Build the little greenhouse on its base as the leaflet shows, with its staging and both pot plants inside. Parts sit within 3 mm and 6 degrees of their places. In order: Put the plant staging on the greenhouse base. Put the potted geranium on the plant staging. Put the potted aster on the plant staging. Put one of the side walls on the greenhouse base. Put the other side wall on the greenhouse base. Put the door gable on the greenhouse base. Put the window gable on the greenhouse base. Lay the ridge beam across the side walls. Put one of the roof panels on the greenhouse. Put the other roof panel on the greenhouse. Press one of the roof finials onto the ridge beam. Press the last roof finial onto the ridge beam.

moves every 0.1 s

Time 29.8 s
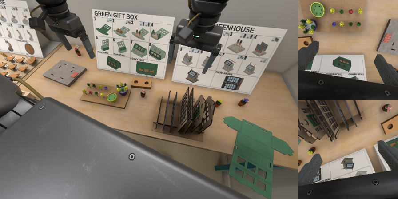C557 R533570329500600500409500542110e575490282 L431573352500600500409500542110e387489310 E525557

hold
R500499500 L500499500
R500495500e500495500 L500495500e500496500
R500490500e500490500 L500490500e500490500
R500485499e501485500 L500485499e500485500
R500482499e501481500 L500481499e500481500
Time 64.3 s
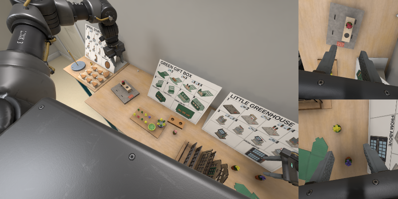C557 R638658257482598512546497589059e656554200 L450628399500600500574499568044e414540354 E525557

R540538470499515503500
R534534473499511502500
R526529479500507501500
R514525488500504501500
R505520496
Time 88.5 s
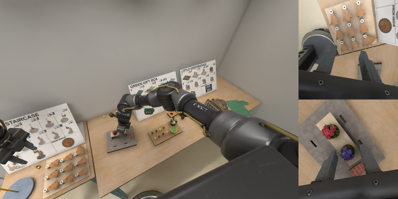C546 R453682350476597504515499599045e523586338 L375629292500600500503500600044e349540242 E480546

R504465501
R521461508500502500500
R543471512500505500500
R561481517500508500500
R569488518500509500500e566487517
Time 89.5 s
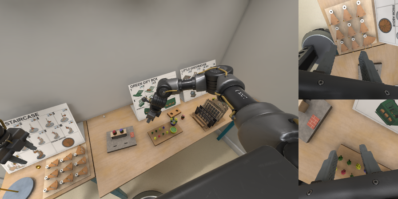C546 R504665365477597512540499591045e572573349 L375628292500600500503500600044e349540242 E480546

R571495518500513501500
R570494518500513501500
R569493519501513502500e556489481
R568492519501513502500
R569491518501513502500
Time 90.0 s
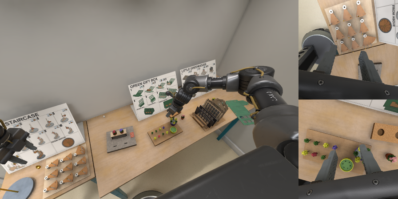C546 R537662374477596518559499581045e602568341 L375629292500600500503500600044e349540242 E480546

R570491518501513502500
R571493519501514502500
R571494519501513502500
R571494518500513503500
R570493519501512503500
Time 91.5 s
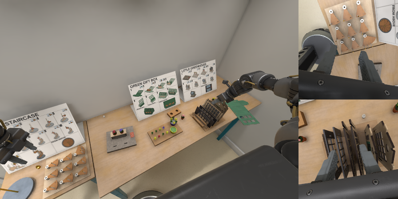C546 R621658396478593531588505546045e631564319 L375628292500600500503500600044e349540242 E480546

hold
hold
R500500499
hold
R499502500500500500469
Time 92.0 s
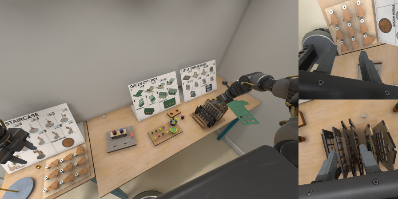C546 R621659397479593531589505546045e631564319 L375628292500600500503500600044e349540242 E480546

R498506500
R497509500
R498510499
R498508500
hold
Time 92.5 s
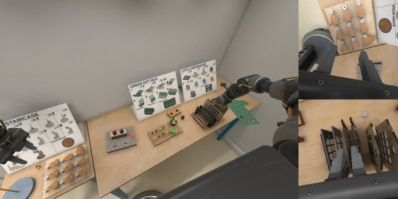C546 R620663397479593531589505546014e630566320 L375628292500600500503500600044e349540242 E480546

hold
hold
R499500499500501500500
R499501499
R499504499
R499507499500500501500
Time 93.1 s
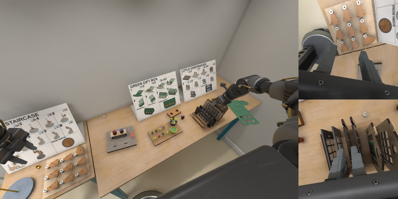C546 R620663397479593531589505545013e630567320 L375628292500600500503500600044e349540242 E480546

R499508499
hold
hold
hold
R501499500499500500500
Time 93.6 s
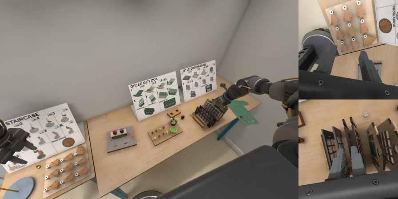C546 R620663397478592532589505545013e630567321 L375629293500600500503500600044e349540242 E480546

R500491500
R500490501
R500493500
hold
hold
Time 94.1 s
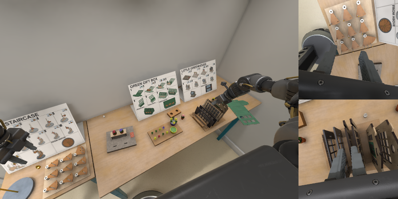C546 R619660396479592531589505545014e631565319 L375628292500600500503500600044e349540242 E480546

hold
hold
hold
R499500501
hold
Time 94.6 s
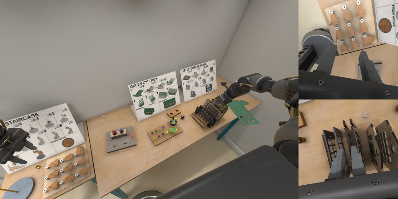C546 R619660396478592531589505545014e630565319 L375628292500600500503500600044e349540242 E480546

hold
hold
hold
R501504499
R500507499
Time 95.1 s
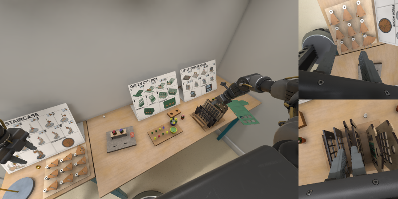C546 R619661396478592531589505545014e630565319 L375628292500600500503500600044e349540242 E480546

R500506499
hold
hold
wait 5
R499501499
R499503499
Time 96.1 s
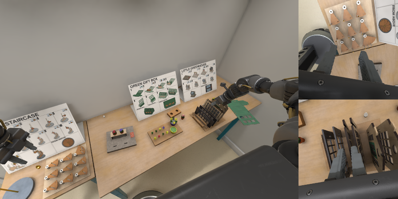C546 R619662396478592531589505545014e630566320 L375628292500600500503500600044e349540242 E480546

R499504499
R500504500
R500504500
hold
hold
R501502501
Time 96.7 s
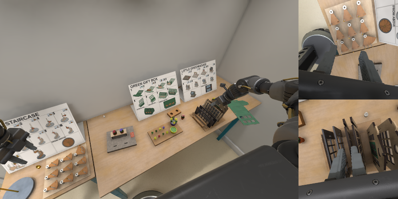C546 R619663396479592532589505545013e630567320 L375629293500600500503500600044e349540242 E480546

R501500501
hold
R501500500
R501501500
R501502500
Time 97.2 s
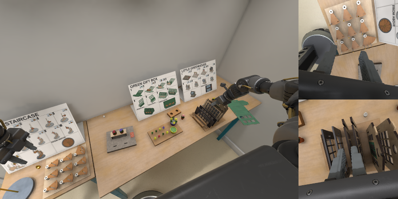C546 R620663396478592531589505545014e630567320 L375628292500600500503500600044e349540242 E480546

R500503500
hold
hold
hold
R501503500500500500521
hold
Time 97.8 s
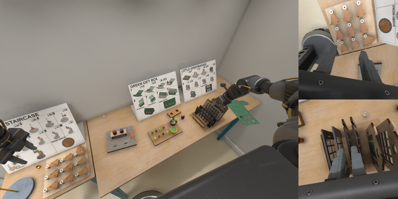C546 R620663397479592532589505545013e630567320 L375628292500600500503500600044e349540242 E480546

hold
hold
hold
hold
hold
